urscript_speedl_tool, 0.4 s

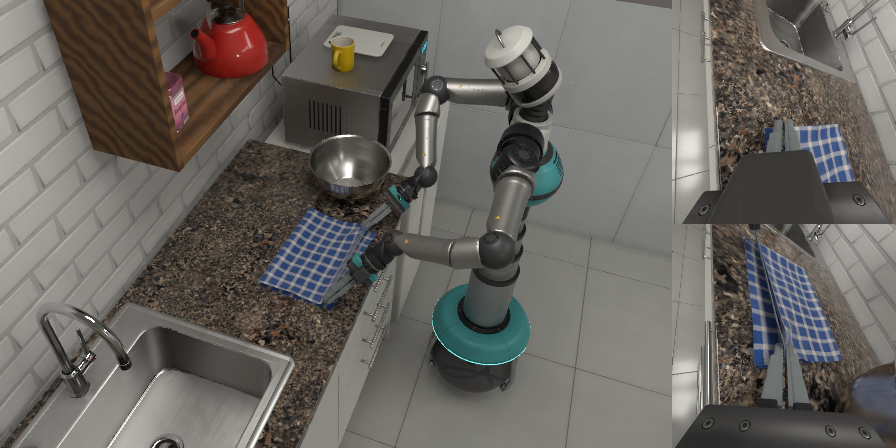R 93 1297 1326, -77 52 -37, -63 -52 57, 3. L -16 1286 1041, -73 62 -29, -68 -63 38, 2. Camera 2241, 0 70 72, 100 0 0

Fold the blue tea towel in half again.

speedl(in_tool([-0.009, -0.006, -0.005, -0.08, 0.06, -0.41]), a=5) # right
rq_move(255) # right
speedl(in_tool([-0.009, -0.020, -0.003, -0.09, -0.02, -0.05]), a=5) # left
rq_move(241) # left
